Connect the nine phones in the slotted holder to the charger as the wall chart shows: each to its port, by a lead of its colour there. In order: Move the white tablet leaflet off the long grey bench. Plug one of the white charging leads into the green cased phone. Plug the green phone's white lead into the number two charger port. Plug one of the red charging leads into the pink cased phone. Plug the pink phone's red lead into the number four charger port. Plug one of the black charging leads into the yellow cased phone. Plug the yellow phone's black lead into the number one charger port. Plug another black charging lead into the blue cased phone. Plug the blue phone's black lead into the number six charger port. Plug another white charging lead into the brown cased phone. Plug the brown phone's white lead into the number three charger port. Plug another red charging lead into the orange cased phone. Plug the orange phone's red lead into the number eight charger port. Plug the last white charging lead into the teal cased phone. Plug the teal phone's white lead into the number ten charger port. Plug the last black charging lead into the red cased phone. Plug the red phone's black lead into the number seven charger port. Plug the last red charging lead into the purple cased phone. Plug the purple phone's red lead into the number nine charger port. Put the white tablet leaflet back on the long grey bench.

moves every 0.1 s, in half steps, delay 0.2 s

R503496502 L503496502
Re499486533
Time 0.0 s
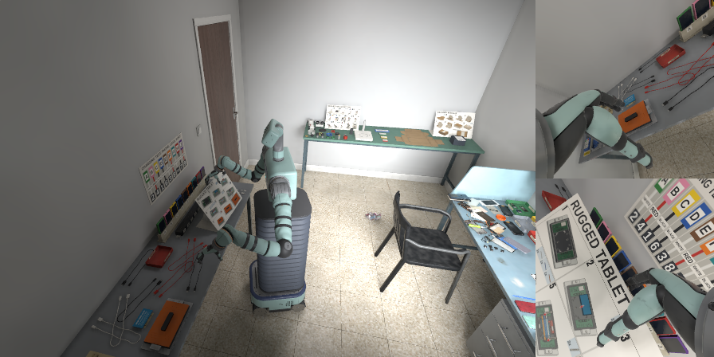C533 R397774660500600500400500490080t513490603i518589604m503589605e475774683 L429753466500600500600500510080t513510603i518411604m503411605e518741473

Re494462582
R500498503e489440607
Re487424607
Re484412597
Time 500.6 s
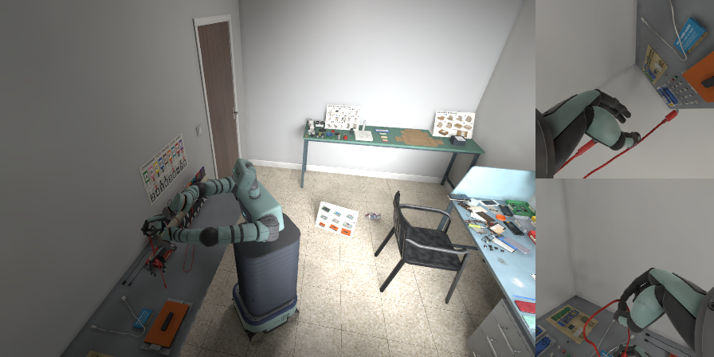C533 R370704457476572435403480513000t514531590i516544591m505538554e404710550 L367765458544531416589500546028t513481604i517440606m503440605e431724477

hold
hold
hold
hold
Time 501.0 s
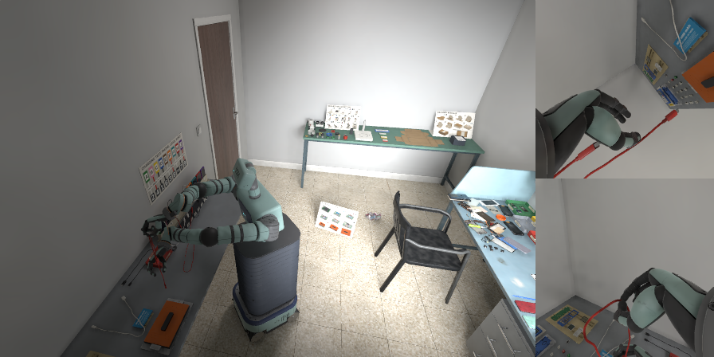C533 R370704457476572435403480513000t514531590i516544591m505538554e404710550 L367765458544531416589500546028t513481604i517440606m503440605e431724477

L516494500
L525494497
L518510499
L509526502
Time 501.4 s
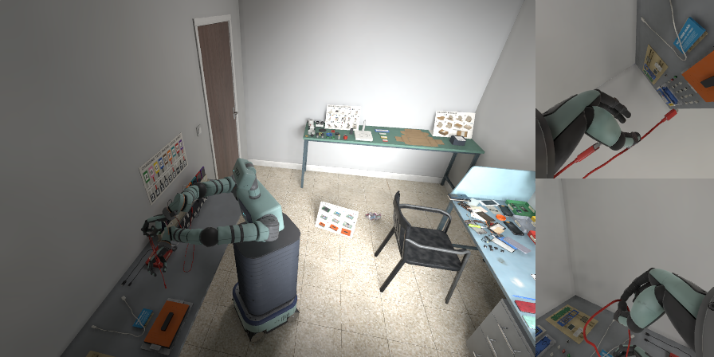C533 R370704457476572435403480513000t514531590i516544591m505538554e404710550 L368765457544531416589500546028t513481604i517440606m503440605e433722475

L503520502
hold
hold
hold
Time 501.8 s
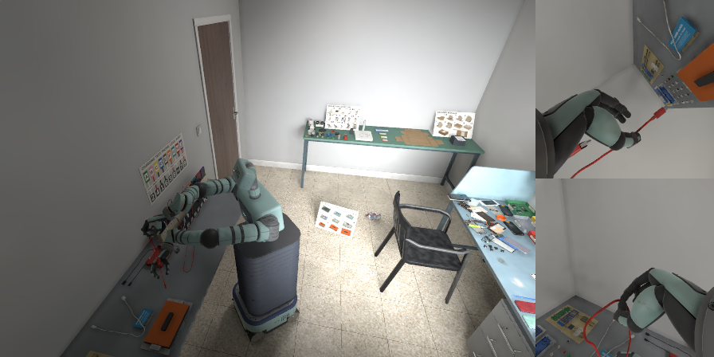C533 R370704457476572435403480513000t514531590i516544591m505538554e404710550 L370769457544531416589500546028t513481604i517440606m503440605e432724474

hold
hold
hold
L502496504
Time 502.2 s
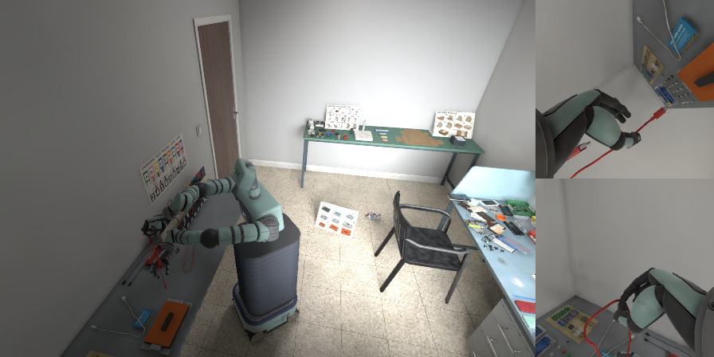C533 R370704457476572435403480513000t514531590i516544591m505538554e404710550 L370769457544531416589500546028t513481604i517440606m503440605e432724474

hold
hold
hold
L505514497498496499500
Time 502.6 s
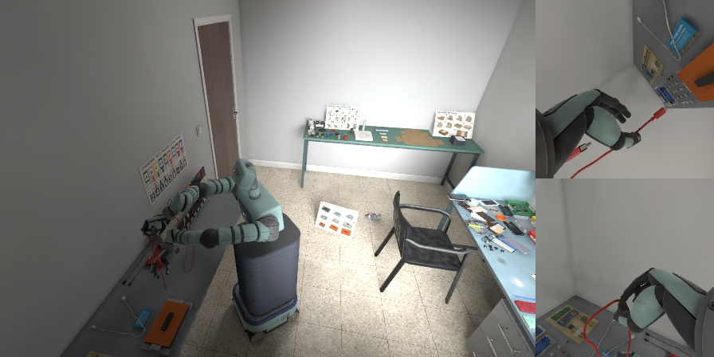C533 R370704457476572435403480513000t514531590i516544591m505538554e404710550 L370769457544531416589500546028t513481604i517440606m503440605e432724475

L509534489498492499500
L508546483500492500500
L508548481502492501500
L509538479500494500500
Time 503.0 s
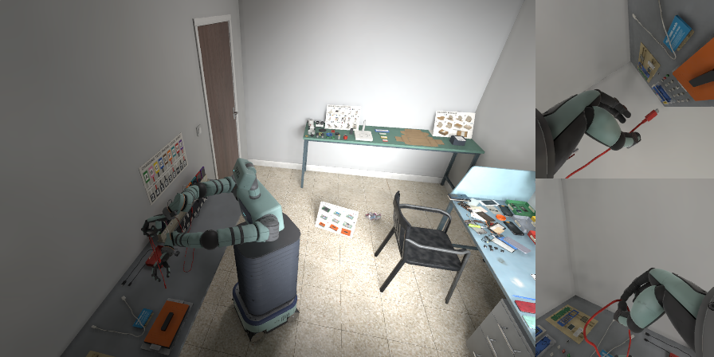C533 R370704457476572435403480513000t514531590i516544591m505538554e404710550 L371775455548530418586500551028t513481604i517440606m503440605e431729475

L508526481
L504512488
hold
hold
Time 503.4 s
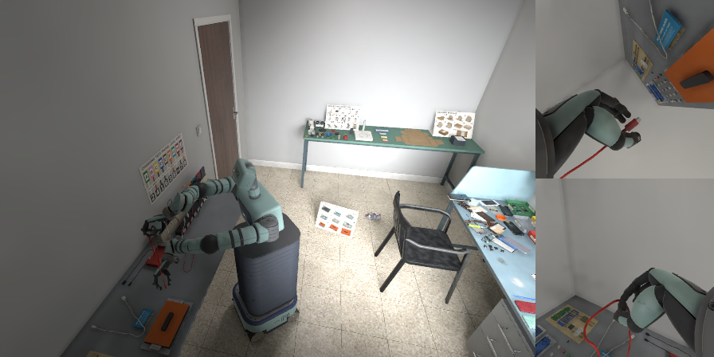C533 R370704457476572435403480513000t514531590i516544591m505538554e404710550 L372782450551530419585500553028t513481604i517440606m503440605e431734474

L503496502
Lt500497500i500504500m500503500
L502494504i500503499m500501500
L502494507t500492498i500506498m500503499
L502494507t500497500i500505500m500504500
Lt500498501i500503501m500505501
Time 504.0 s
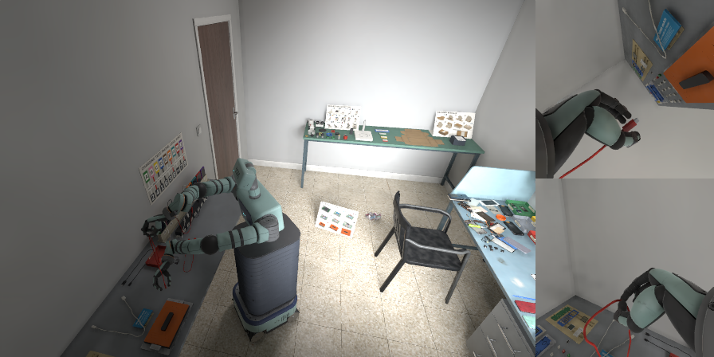C533 R370704457476572435403480513000t514531590i516544591m505538554e404710550 L372782450550530419585500553023t513479604i517444605m503442605e431734474

Lt500499501i500502501m500504500
Lt500497501i500505500m500505500
Lt500496500i500506500m500506500
Lt500495500i500506500m500505500
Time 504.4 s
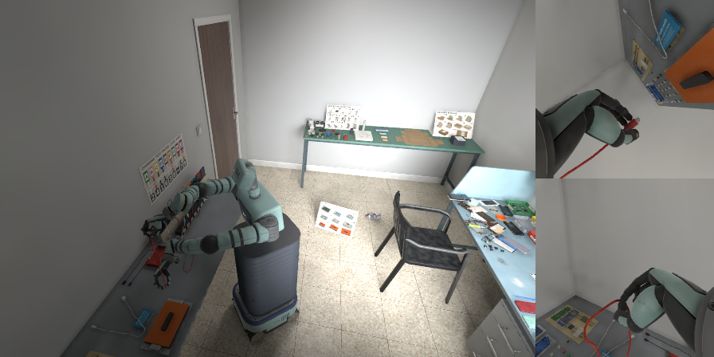C533 R370704457476572435403480513000t514531590i516544591m505538554e404710550 L372782451550530419585500553015t513475604i517448606m503447605e431734474

Lt500494500i500506500m500506500
Lt500495500i500506500m500506500
Lt500498499i500503499m500502499
Lt501491497i500507497m500502498
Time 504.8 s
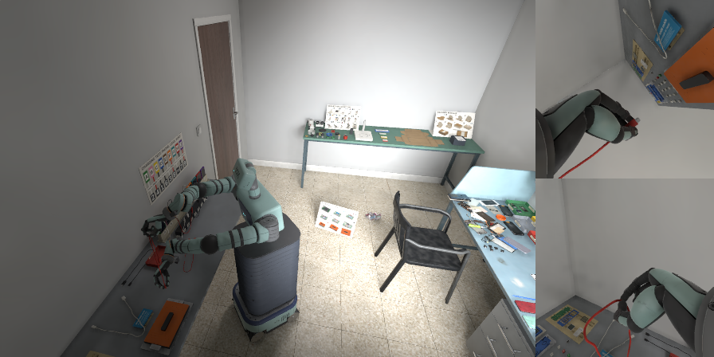C533 R370704457476572435403480513000t514531590i516544591m505538554e404710550 L372782451550530419585500553004t513471605i517454606m503454606e431734474

Lt502483493i499510495m500503497
Lt503478491i499510495m501505497
Li499509495
Li500509495
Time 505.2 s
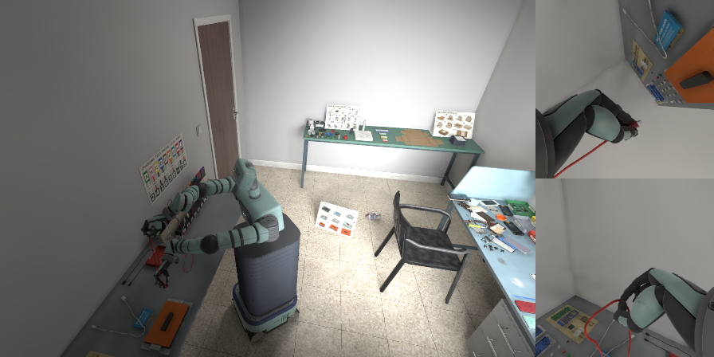C533 R370704457476572435403480513000t514531590i516544591m505538554e404710550 L372782451550530419585500553002t512471605i517458605m503455605e431734474

Lt503480492i500509495
hold
hold
B498496497
